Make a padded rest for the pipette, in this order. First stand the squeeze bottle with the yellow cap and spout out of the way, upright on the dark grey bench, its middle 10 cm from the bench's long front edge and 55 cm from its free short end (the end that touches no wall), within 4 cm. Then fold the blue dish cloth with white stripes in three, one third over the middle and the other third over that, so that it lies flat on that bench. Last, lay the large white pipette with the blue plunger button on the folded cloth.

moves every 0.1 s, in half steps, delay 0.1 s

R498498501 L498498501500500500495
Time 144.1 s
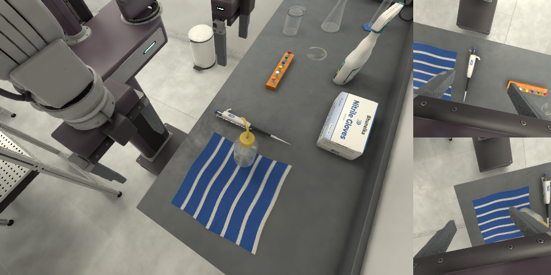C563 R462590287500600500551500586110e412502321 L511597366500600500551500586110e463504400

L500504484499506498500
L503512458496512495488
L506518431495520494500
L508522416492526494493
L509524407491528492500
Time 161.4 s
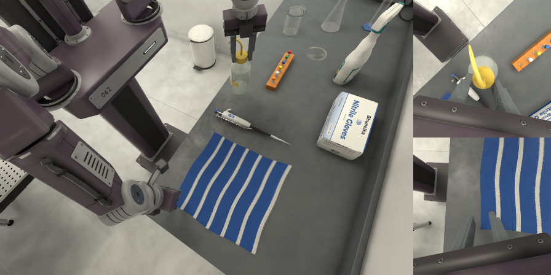C563 R462655280506597525597500476030e432537290 L519620380500600500599500514042e475510400

L498550491
L497546500
L497532503498500501526
L497514503
hold
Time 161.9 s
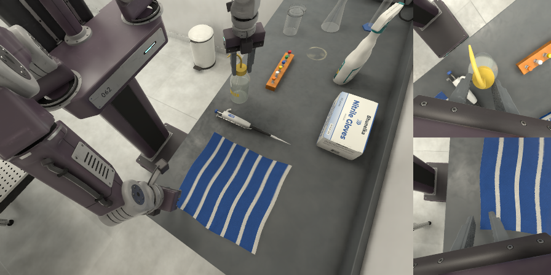C563 R462655280506597525597500476030e432537290 L519630378500600499599500517065e480515398

hold
hold
hold
hold
R498498501502502499500 L498464501
R498498501502504499500 L497430500
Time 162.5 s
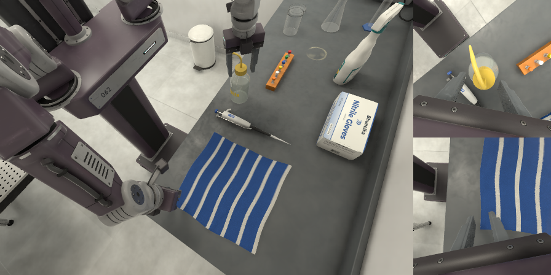C563 R462655280506596526597500475030e432537290 L519628378500600500599500517068e479514398

R496498501502506499500 L492418494503502500500
R497498503503508497500 L485430483503508500493
R500498500504510499500 L473480460503516500500
R500500500504510499500 L461532441506524500487
R500500500504510499500 L458558433506528500500
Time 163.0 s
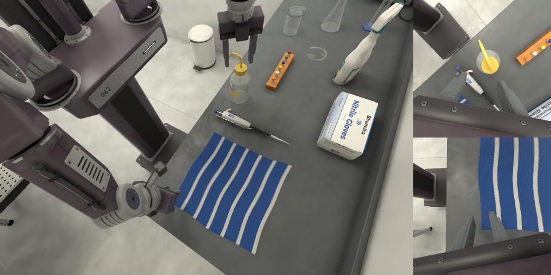C563 R461655280510596528595500468030e431538288 L514619370501600503600499506055e472510395

R500500500504510499500 L458560431504528499494
R498498501505510496500 L455560433504528499500
R497498503505510496500 L453560435504528499494
R497498503504510499500 L455560433504526499500
R498498501504508499500 L456560432504526499494
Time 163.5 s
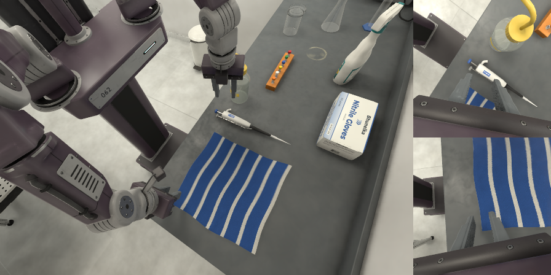C563 R461655279514594530592499460030e430538287 L504634354503600508598499482043e472518382

R498498501503508497500 L456562432503528500500
R498498501502508499500 L458562433503528500495
R500498503503506500500 L460556436502526499500
R500498503503506500500 L463550442502524499500
R500498503502504499500 L469540455502518499500
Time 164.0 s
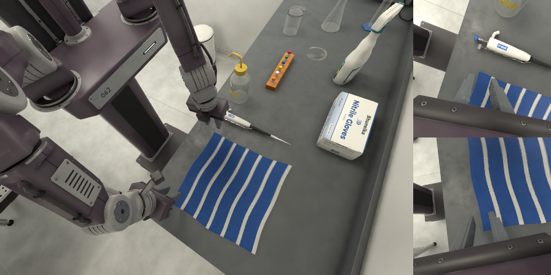C563 R461655279517593532588500453030e428539286 L492651334506599512590500457032e467535363

R500498503502504499500 L478530469500514500500
L488514484
L496504495498502501497
hold
hold
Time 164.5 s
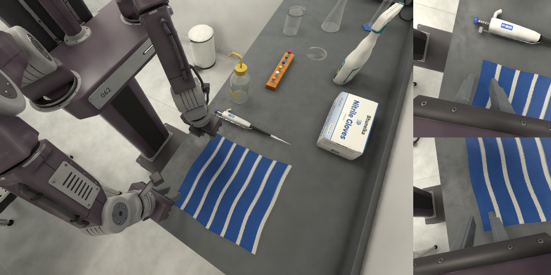C563 R461655279518593533587500452030e428539285 L489655329506599513587500452029e466540359

hold
L500498503
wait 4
R498496504 L501498504
hold
hold
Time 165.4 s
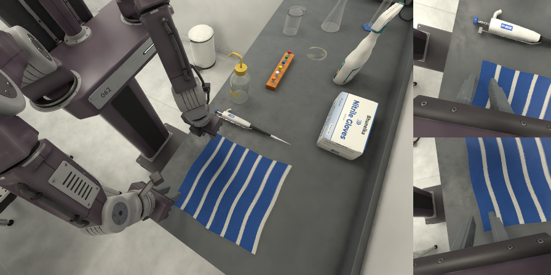C563 R461655279518593533588500452030e428539285 L489655329506599512588500452029e466540359

R500498503
hold
R501502504 L501502504
R505522512 L502524509
R507542517 L506546513
R509544519 L506548513
R506536516 L504538510
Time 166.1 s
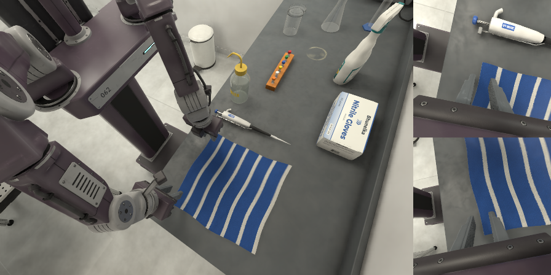C563 R462660281518593533588500452030e430542285 L490661331506599513588501452029e467544359

R502528509 L501528507
R500520503499500498492 L500522506499500498493
R501510502 L501510502
R503504500500500500492 L503504500500500500486
R506504500 L507504499
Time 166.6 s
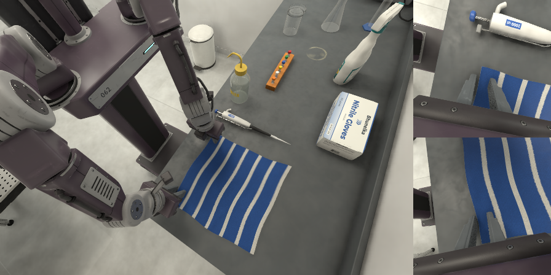C563 R464667283518593533588500452015e432548284 L491667332507599512588500452014e469549357

R507504499500500500493 L507504499500500500493
R507504499 L509504498500500500493
R506504500500500500495 L507504499
R507504499 L507504499
R509504498 L507504499
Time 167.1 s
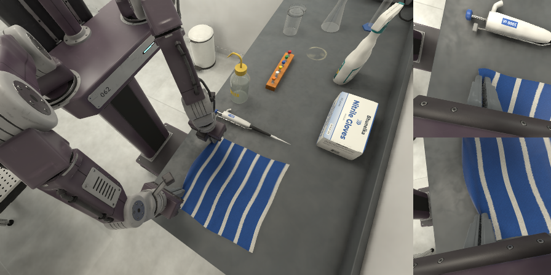C563 R465667282519593533588500452002e432549284 L493667331507599512588500452005e469550358

hold
hold
hold
L501504502500500500495
R491500508 L492502507
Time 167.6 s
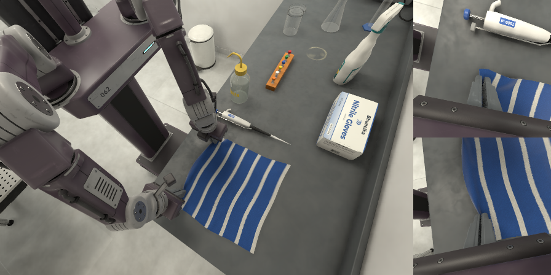C563 R466667282519593533588499452002e433549284 L493667331507599512588500452003e470551358

R475496517 L475496517
R460490527 L459492526
R451484532 L449488529
R447482533 L446482529
R448482535 L447482531
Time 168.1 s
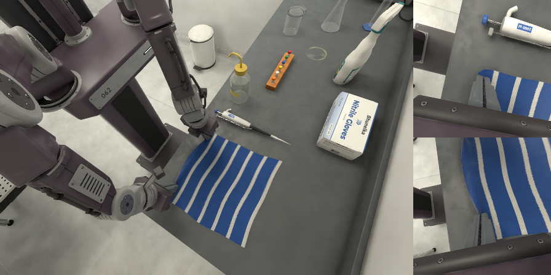C563 R457665286519593532587499452002e430544284 L485666335507599512588499452002e466545358

R453480531500500503500 L452482527
R460474527 L456478525
R482464516495500504500 L478466514498500501500
R513452497492500507500 L509452495496500498500
R541452480487500509500 L540450478493500498500
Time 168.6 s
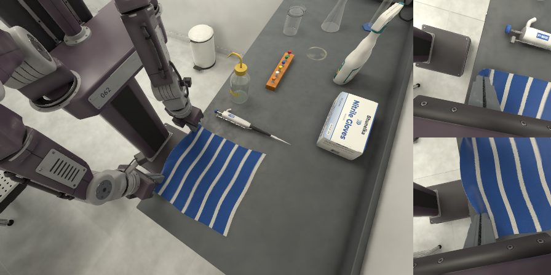C563 R448657292517594530587499451002e425534286 L475659339507599511588499452002e459535359

R559464470482500510500 L559460467490502498500
R570480462478500511500 L569476458489502496500
R575492455477500513500 L574492454488500495500
R570508455478500511500 L571508456488500495500
R559524461481500509500 L562522461488500495500
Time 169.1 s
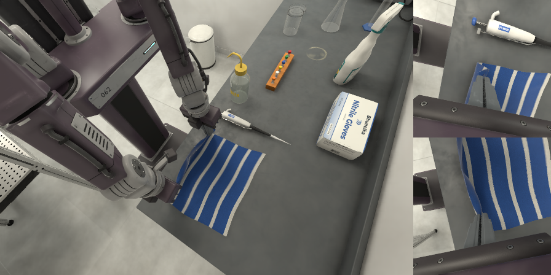C563 R467652280505599512588501452002e436532297 L494652328510600501587492452002e467535363

R549536471484500506500 L550534469489500496500
R539544474488502505500 L540544476492502497500
R530548479490502504500 L534548481493502495500
R525546483491500502500 L528546483495500497500
R516534488493500501500 L518534490
